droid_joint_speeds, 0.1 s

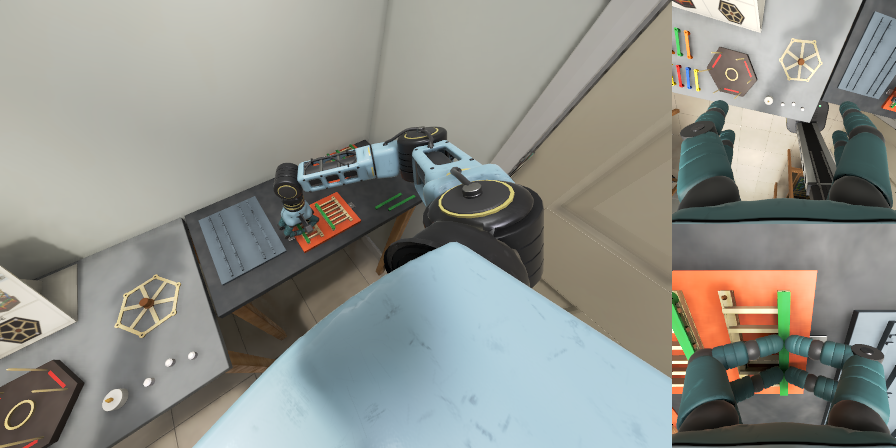R joints 55 54 -80 98 67 -74 -31, 447 -252 815, 0 0 -100, 23 97 0, 1, tips 19 -8 108, 19 9 108, -19 8 108, -19 -9 108. L joints 98 40 -70 76 -90 115 -53, 533 249 1180, 0 0 -100, 0 -100 0, 112, tips 19 66 131, 19 -66 131, -19 -66 131, -19 66 131. Torso joints 744. Base. Head -47 57. Camera 102 -52 1431, 38 -40 -84, -73 -69 0

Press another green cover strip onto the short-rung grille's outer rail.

[0.00, 0.00, 0.00, 0.03, 0.00, -0.01, 0.02, 1.00, 0.000, -0.013, 0.001, 0.000, 0.020, 0.020, 0.000, 0.000, 0.000, 0.000, -0.014, 0.014, 0.00, 0.00, 0.00, 0.00, 0.00, 0.00, 0.00, 0.00, 0.000, 0.000, 0.000, 0.000, 0.000, 0.000, 0.000, 0.000, 0.000, 0.000, 0.000, 0.000, 0.000, 0.000, 0.000, 0.00, 0.00, 0.00]
